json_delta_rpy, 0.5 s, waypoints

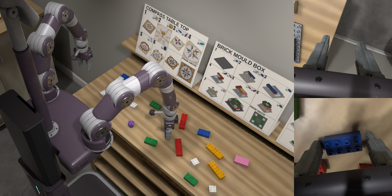R 446 -269 21, 0 0 -100, 71 71 0, 80. L 394 321 131, 0 -1 -100, -19 98 0, 48. Base. Camera -405 -883 1448, 49 44 -75, 69 -73 2

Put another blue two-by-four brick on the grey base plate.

{"right": {"position": {"x": 0.0, "y": -0.3, "z": -3.7}, "rotation": {"roll": 0.0, "pitch": -0.2, "yaw": 0.5}, "grip": 0.43}, "left": {"position": {"x": -0.1, "y": 0.7, "z": -0.4}, "rotation": {"roll": 0.3, "pitch": -0.1, "yaw": -0.5}}, "base": {"forward": 0.0, "left": 0.2, "turn_left": 0.0}}
